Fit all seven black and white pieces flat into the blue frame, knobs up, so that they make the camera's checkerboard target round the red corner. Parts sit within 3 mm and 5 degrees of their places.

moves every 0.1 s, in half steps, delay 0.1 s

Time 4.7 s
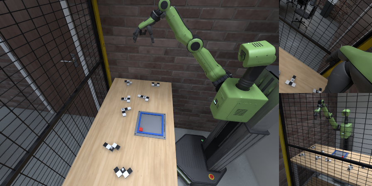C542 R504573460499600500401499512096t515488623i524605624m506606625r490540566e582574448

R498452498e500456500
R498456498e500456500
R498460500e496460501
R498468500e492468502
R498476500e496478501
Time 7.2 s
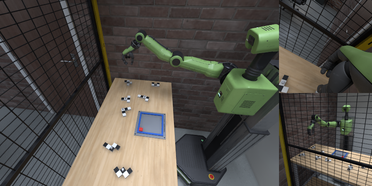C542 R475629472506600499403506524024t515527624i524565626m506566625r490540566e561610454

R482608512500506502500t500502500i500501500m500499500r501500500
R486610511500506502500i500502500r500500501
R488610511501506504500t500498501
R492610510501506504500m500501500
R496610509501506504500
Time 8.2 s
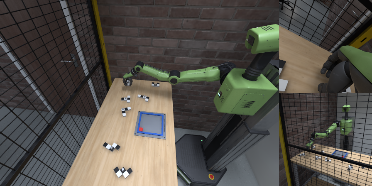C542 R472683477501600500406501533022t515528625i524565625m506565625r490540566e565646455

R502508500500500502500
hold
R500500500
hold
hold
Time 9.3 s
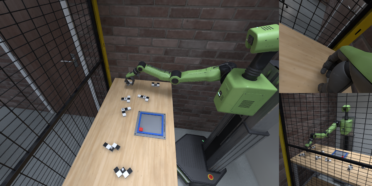C542 R478684488500600500408500539022t515528625i524565625m506565625r490540566e571648461

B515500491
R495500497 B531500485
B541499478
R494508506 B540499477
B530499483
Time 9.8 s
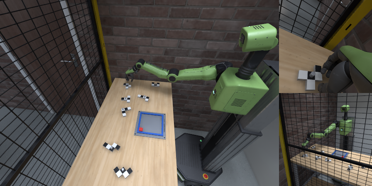C542 R471684502500600500411500545022t515528625i524565625m506565625r490540566e561647469

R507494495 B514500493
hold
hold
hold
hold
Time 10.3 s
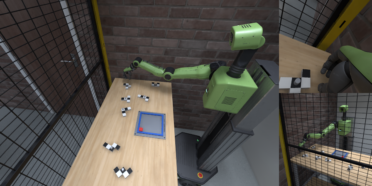C542 R468683506500600500411499546022t515528625i524565625m506565625r490540566e558648471

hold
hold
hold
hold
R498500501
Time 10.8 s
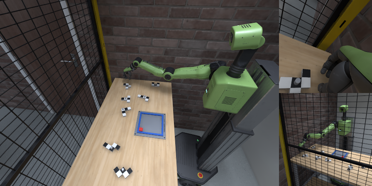C542 R468684506500600500411500546022t515528625i524565625m506565625r490540566e558648471

R499500498
R500504483500496500500
R496508467500494500500
R493510460500492500500
R492510458500492500500
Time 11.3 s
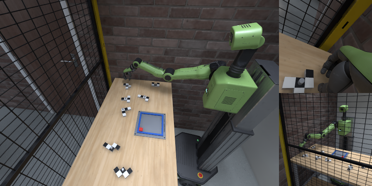C542 R468685502500600500410500544022t515528625i524565625m506565625r490540566e558650468

R494510457498492501500
R495512464498492501500
R495526476
R496538491500498500500t500505500i500497500m500496500
R499536498t500506500i500496500m500495500
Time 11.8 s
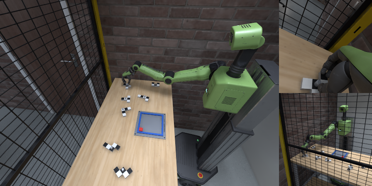C542 R466690493499600500408500538021t515529625i524565625m506565625r490540566e559654465

R500526500500498500500i500496500m500495500
R502512499t500505500i500496500m500495500
R502504499t500505500i500496500m500495500
R500502500t500505500i500496500m500495500
Rt500501499i500495500m500500499
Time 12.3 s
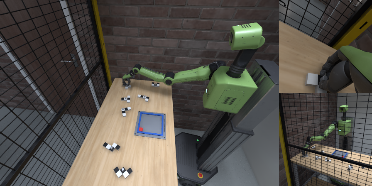C542 R466694493499600500407500538008t515536625i524559625m506558626r490540566e559655464

Ri500495500m500501499
R500504500t500504499i499500500m500498499
Rt500506499m500496499r500500498
hold
R501500502i500499499m500497499r500500497
R501482502i500498499
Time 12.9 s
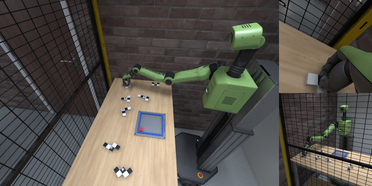C542 R466694493500600500407500538006t515536625i523558626m506558626r490540564e559655464

R498462501500500500500
R498446501
R502450499
R502468499
hold
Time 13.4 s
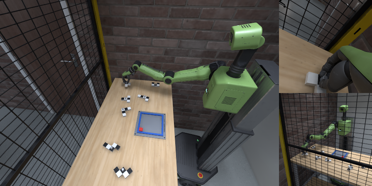C542 R466684493500600500407500538006t515537625i524557625m506558626r490540563e558652465

hold
hold
B500500502
B500500509
B500500520
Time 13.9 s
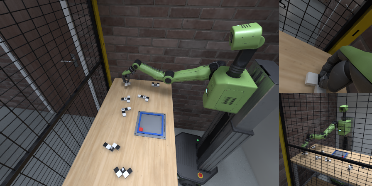C542 R466684492500600500407500537006t515537625i524557625m506558626r490540563e557652464

R497500499 B500500530
R497500497 B500500540
B500500549
B500500556
B500500563
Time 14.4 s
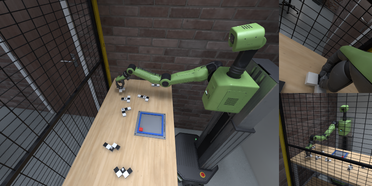C542 R450684459500600500402500520006t515537625i524557625m506558626r490540563e547652451

R500500498 B500500569
B500500575
B500500578
B500500580
R502498500 B500500581
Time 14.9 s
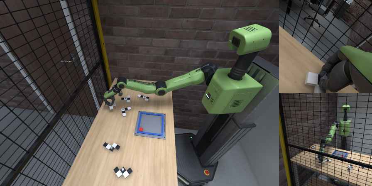C542 R439684409500600500400500494006t515537625i524557625m506558626r490540563e534652423

B500500581
B500500580
B500500577
B500500572
B500500567
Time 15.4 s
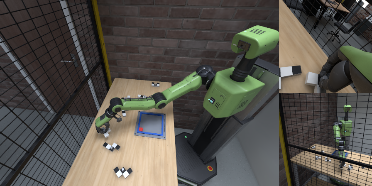C542 R443684352500600500406500465006t515537625i524557625m506558626r490540563e530652393

B500500560
B500500554
R500500500 B500500544
B499500536
R499498502 B499500525
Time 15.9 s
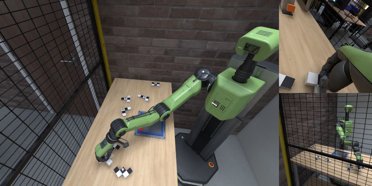C542 R454684316500600500414500448006t515537625i524557625m506558626r490540563e531652373

R501498503 B500500516
R499498504
hold
hold
hold
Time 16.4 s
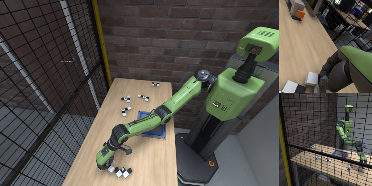C542 R456684312500600500416500446006t515537625i524557625m506558626r490540563e532652370

hold
hold
R487492516501502503500
R474484535500506507500
R459474557499510512500
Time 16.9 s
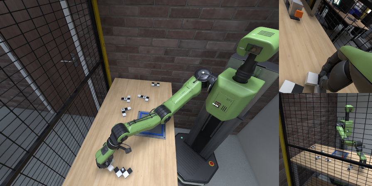C542 R453682315497600500415498448006t515537625i524557625m506558626r490540563e531653372

R449466572500512514500
R446460584501514517500
R447462590498514521500
R452462593498514525500
R456460595497514527500
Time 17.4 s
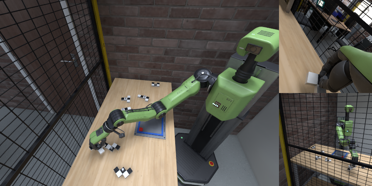C542 R439672337480598500411482459006t515537625i524557625m506558626r490540563e527657385

R463460598497514529500
R471464601495514533500
R480472602496514535500
R488478605497510537500
R501482599499506538500
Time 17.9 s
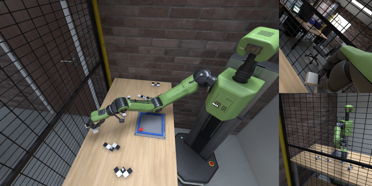C542 R430663364451587500417453471006t515537625i524557625m506558626r490540563e528668408

R513484593499500538500
R527488583502494537500
R537494575504486534500
R543504558507478529500
R547508541511470524500
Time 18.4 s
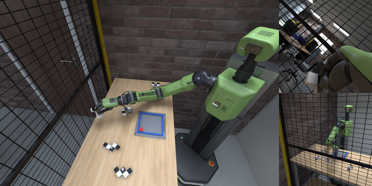C542 R436660385426567496439430463006t515537625i524557625m506558626r490540563e537671445

R552514523512466515500
R554518509512464508500
R551520503513464502500
R545520501514464500500
R544520498517464497500
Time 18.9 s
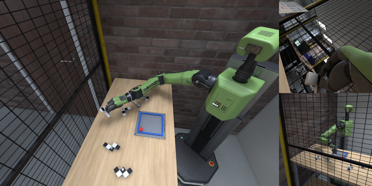C542 R450664387425562478461431439006t515537625i524557625m506558626r490540563e542653470

R547522495516466494500
R546520492516466491500
R543516490517466489500
R540516491518466491500
R538512489518466491500
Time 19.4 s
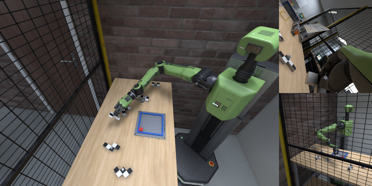C542 R462670385439571466480445419006t515537625i524557625m506558626r490540563e539631476

R541512489519468489500
R544514488518468488500
R541510489518466491500
R537504491520466492500
R537502491520468492500
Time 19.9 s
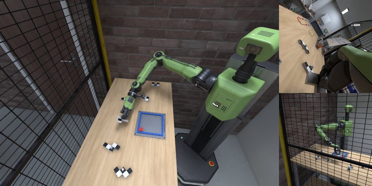C542 R474673382456582463503461408006t515537625i524557625m506558626r490540563e534612472

R540502491520468492500
R540502493519466493500
R540502493519466493500
R539502495519468493500
R541502496519468493500
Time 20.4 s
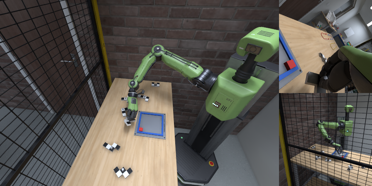C542 R485675380473591468530476408006t515537625i524557625m506558626r490540563e529597462

R540504498519466493500
R542504499517466492500
R542506499517466492500
R542506502517466492500
R543508504516466491500
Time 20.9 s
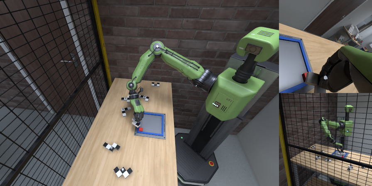C542 R497677380488597477557488419006t515537625i524557625m506558626r490540563e525587449

R543508504516466491500
R542510506514466490500
R543512507515466488500
R542512509513466487500
R542510509513468487500
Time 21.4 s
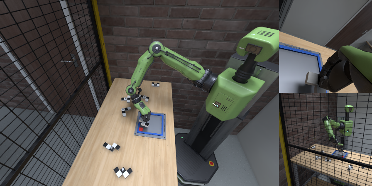C542 R509680383503599489579491439006t515537625i524557625m506558626r490540563e521582435

R533508508511476488500
R523504506508484491500
R512502503503492495500
hold
hold
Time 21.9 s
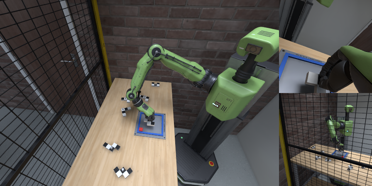C542 R515681384511599495586488450006t515537625i524557625m506558626r490540563e520582428

hold
R498516499497492505500
R497530501493486510500
R498532499493490510500
R500524500497498508500
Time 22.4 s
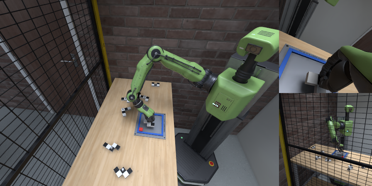C542 R514686384506600492589491456006t515537625i524557625m506558626r490540563e519584426

R502512501
hold
R501500498
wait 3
R503502499
R503508499499500502500
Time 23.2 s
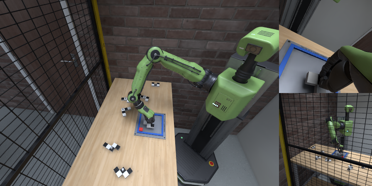C542 R514688384504600492589493456006t515537625i524557625m506558626r490540563e519584426

R503512499499500504500
R501514498
R503514499499500504500
R501512498499500504500
R502510501501500503500
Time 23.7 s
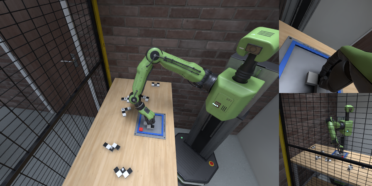C542 R515691384501600491590496456006t515537625i524557625m506558626r490540563e518585425

R502506501
R500504500
hold
hold
Rt500503499i500499500m500497499
R500500500500500500500t500501500m500499500
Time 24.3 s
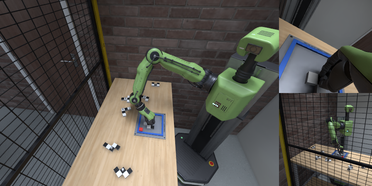C542 R515692384500600492590497456006t515537625i524558625m506558626r490540563e518586425

Rt500499500i500501500m500501500
Rt500498500i500502500m500502500
Rt500496500i500504500m500503500
Rt500496500i500504500m500504500
Rt500496500i500502500
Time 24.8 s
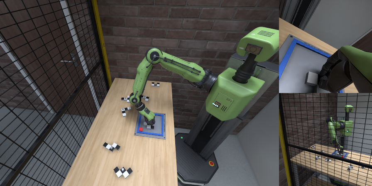C542 R514692384500600492590497456012t515534625i524561626m506561626r490540563e518586425

hold
Rt500498500i500499500
hold
hold
R500482500499500494500
R494464501499502490500t500501500
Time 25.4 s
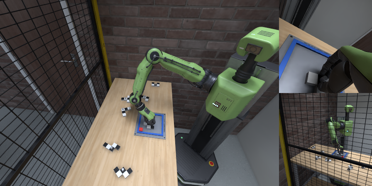C542 R515692384500600492590496456017t515531625i524561626m506563626r490540563e518585425

R477468506500514493500t500501500m500499499r500500501
R459482514502526497500t500497500i500504500m500502499r500500502
R448490520504532498500r500500503
R444492523506536499500
R444494523506536499500
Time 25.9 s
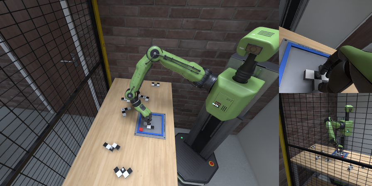C542 R505686387504600493579492439021t515529625i524565626m506565625r490540565e519587434

R446494524504536501500
R446494527503536499500
R447496529503536499500
R449500533504536498500
R449502533504536498500
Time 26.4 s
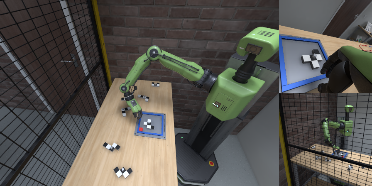C542 R491685395503600495554494416022t515528625i524565626m506565625r490540566e520591442

R451502534503536499500
R452502535503536499500
R451500537503536499500
R452498540503536499500
R453498538503536499500
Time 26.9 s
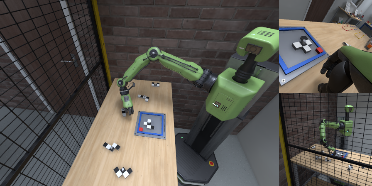C542 R478685405503600496523496403022t515528625i524565626m506565625r490540566e522596449

R454498539503536499500
R456496540503534499500
R460496538501532498500
R467498531501528498500
R477498523501520498500
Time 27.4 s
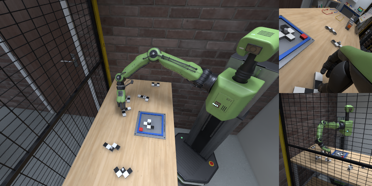C542 R465684416504600497489497401022t515528625i524565626m506565625r490540566e523599454

hold
R496500502
hold
hold
R500506500502502501500
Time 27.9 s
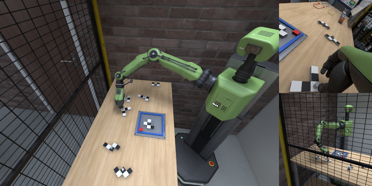C542 R464684418504600497485498401022t515528625i524565626m506565625r490540566e523600454

R500512500502504501500
R501514498501506503500
R501516498501506503500
R503528499503512502500
R503538499503516502500t500506500i500495500m500496500
